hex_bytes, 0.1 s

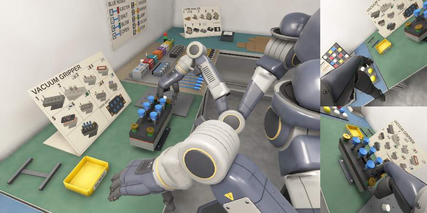R 35 478 729, 0 100 0, -98 0 -19, 21, tips 14 27 124, 25 65 127, 6 62 126, -9 40 58, -21 41 53. L -30 411 248, 0 100 0, 92 0 -40, 96, tips 15 12 123, 21 -106 124, 4 -106 125, -13 -107 122, -28 -104 102. Base. Camera 1411, 0 57 82, 100 0 0

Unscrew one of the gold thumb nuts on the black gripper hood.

800800800800800800B058007E08007FC8357FB80083F7FC80180080D800800800800800800800800800000800800800800800800800800800800800800800800800800800800
